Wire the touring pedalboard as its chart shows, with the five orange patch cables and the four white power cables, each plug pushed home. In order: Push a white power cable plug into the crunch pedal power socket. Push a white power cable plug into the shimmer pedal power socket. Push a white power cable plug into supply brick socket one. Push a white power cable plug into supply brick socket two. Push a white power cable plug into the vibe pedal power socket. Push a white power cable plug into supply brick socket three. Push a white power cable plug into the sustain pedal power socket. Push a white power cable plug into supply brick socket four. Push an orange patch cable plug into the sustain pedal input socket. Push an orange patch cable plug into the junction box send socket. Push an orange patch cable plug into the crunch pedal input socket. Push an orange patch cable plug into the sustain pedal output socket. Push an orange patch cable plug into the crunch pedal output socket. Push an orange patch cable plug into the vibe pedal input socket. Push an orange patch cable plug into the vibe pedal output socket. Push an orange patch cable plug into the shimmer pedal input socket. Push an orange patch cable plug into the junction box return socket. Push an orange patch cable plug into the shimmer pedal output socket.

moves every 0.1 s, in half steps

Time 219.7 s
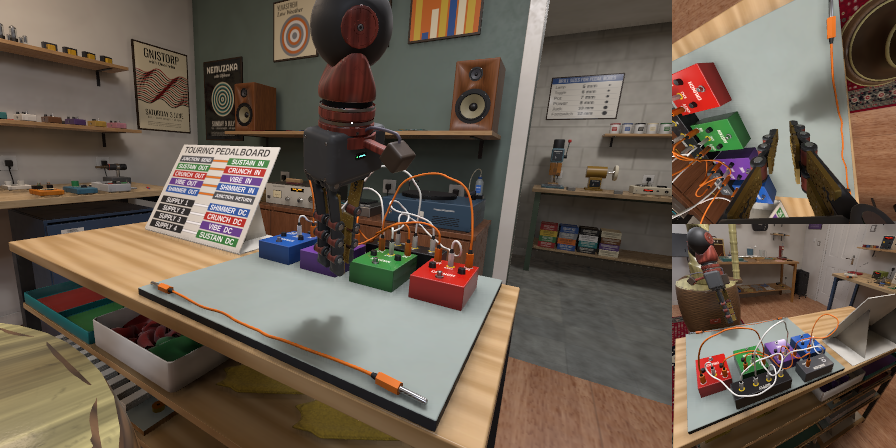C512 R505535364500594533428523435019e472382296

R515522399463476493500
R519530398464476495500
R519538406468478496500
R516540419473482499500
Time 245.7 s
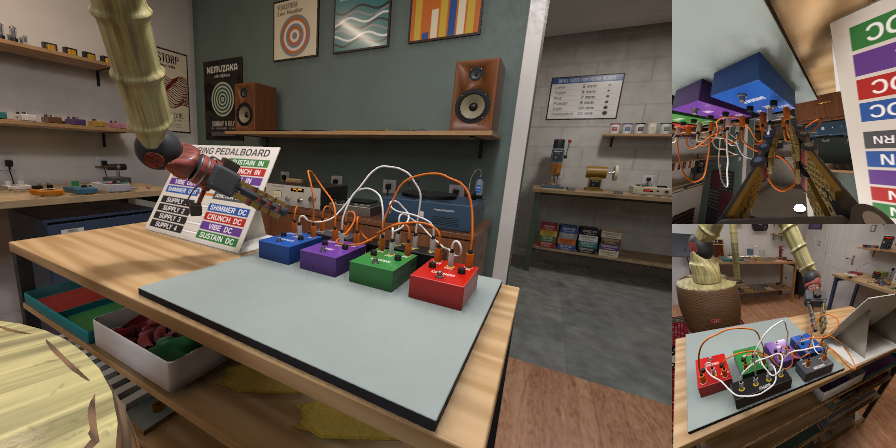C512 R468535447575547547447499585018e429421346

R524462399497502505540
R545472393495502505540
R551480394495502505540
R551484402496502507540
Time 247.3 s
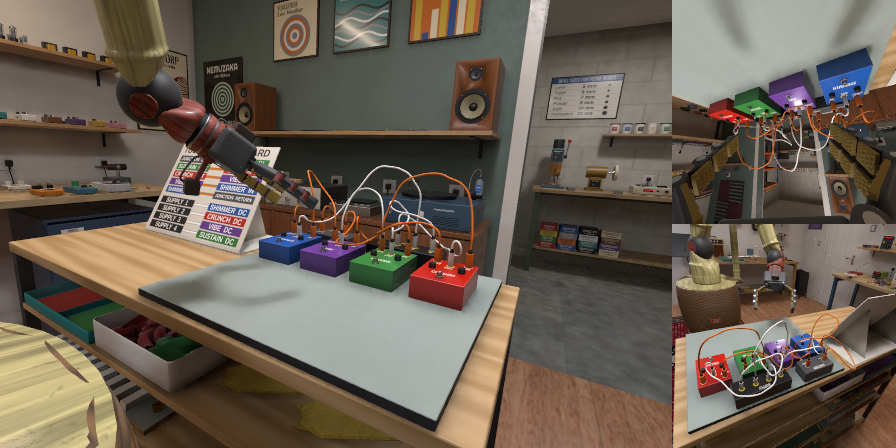C512 R484523404571555544448499585132e440396319

hold
hold
hold
hold
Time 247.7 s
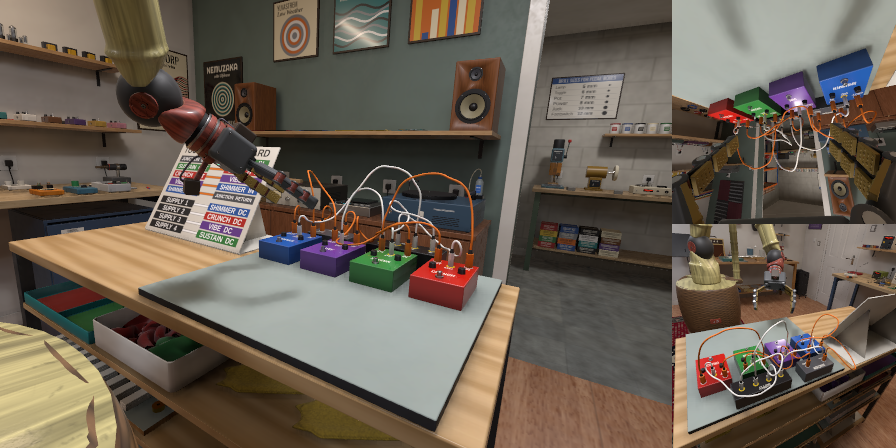C512 R484523404571556544448499585132e440396319

hold
hold
hold
hold
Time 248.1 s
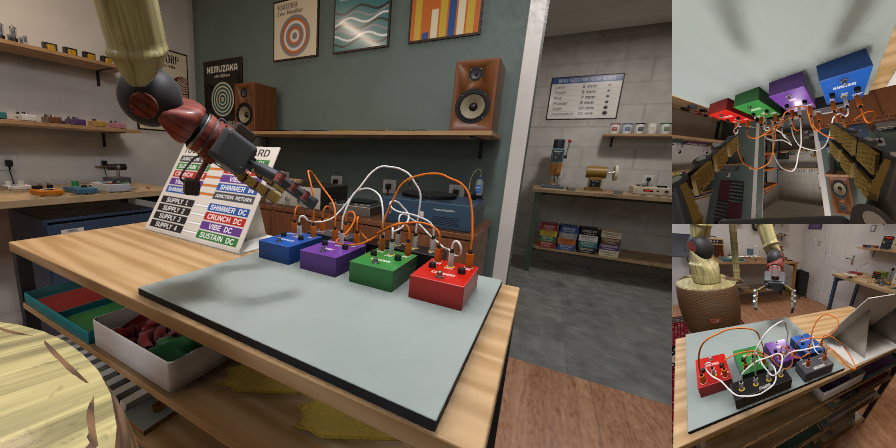C512 R484523404571556544448499585132e440396319

done
